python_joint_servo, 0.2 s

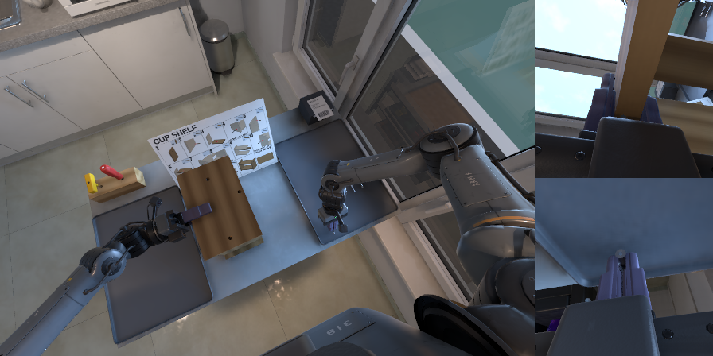R joints 53 43 -115 86 -56 -7 133, 214 -299 32, -42 0 -91, 0 -100 0, 6. L joints 37 55 -79 99 -9 47 -51, 388 79 321, 0 -100 0, 0 0 -100, 20. Torso joints 641. Base. Camera 209 -21 946, 30 -13 -94, -40 -92 0
right.servo_j([0.918, 0.752, -2.006, 1.503, -0.976, -0.123, 2.319])
right.gripper.move(0.006)
left.servo_j([0.641, 0.968, -1.378, 1.721, -0.160, 0.821, -0.888])
left.gripper.move(0.020)
torso.move(0.641)
base.move(0.000, 0.000, 0.000)

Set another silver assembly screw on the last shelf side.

right.servo_j([0.962, 0.787, -1.982, 1.579, -1.013, -0.129, 2.326])
right.gripper.move(0.005)
left.servo_j([0.640, 0.967, -1.377, 1.720, -0.159, 0.823, -0.887])
left.gripper.move(0.000)
